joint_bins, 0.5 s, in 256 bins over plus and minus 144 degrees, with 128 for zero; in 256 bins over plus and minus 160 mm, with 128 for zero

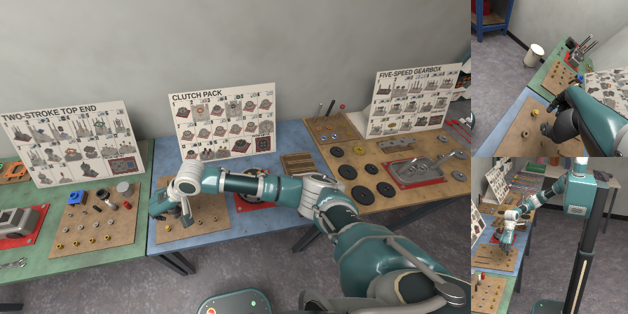R joints 44 19 -75 98 59 -59 -20, 395 148 895, 1 0 -100, 1 100 0, 13, tips 15 27 124, 15 67 125, 7 43 74, -10 40 66, -21 39 60. Torso joints 815. Base. Head -11 53. Camera 126 -16 1528, 59 -11 -80, -19 -98 0

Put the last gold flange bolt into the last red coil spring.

127 125 127 125 127 129 128 34 128 128 128 128 128 128 128 128 128 128 128 128 128 128 128 128 128 128 128 128 128
